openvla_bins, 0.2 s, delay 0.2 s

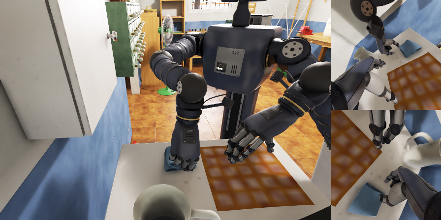R 55 144 566, -15 58 80, 5 82 -58, 22, tips 15 21 124, 15 72 125, 7 43 74, -10 40 66, -21 39 60. L 219 105 495, -3 88 47, 99 -6 16, 96, tips 15 12 123, 21 -106 124, 4 -106 125, -13 -107 122, -28 -104 102. Camera 1321, -2 -88 -48

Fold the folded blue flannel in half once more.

127 107 126 108 128 128 56 128 128 128 128 128 128 128 128 128 128 128 128 128 128 128 128 128 128 128 128 128 255 128 128 128 128 128 128 128 128 128 128 128 128 128 128 128
